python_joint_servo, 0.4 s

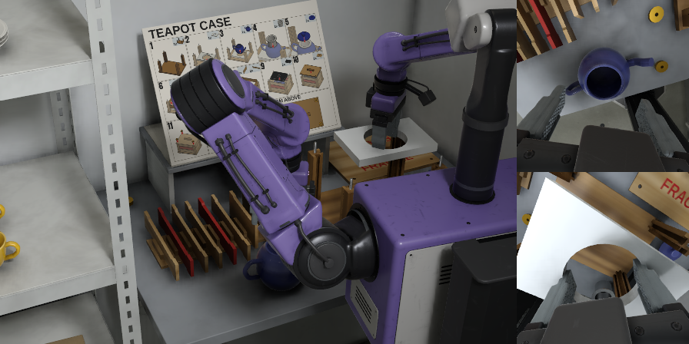R joints 139 5 31 83 -5 -76 8, 547 -90 198, 0 0 -100, 74 -67 0, 77. L joints 160 30 22 129 -30 -61 41, 386 196 157, 0 0 -100, -38 -93 0, 94. Torso joints 729. Base. Camera -891 627 1133, 81 -24 -54, -28 -96 1
right.servo_j([2.423, 0.080, 0.547, 1.443, -0.081, -1.329, 0.132])
right.gripper.move(0.077)
left.servo_j([2.796, 0.531, 0.390, 2.259, -0.524, -1.060, 0.719])
left.gripper.move(0.094)
torso.move(0.729)
base.move(0.000, 0.000, 0.000)

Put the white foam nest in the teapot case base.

right.servo_j([2.214, 0.013, 0.505, 1.433, -0.234, -1.071, 0.012])
right.gripper.move(0.089)
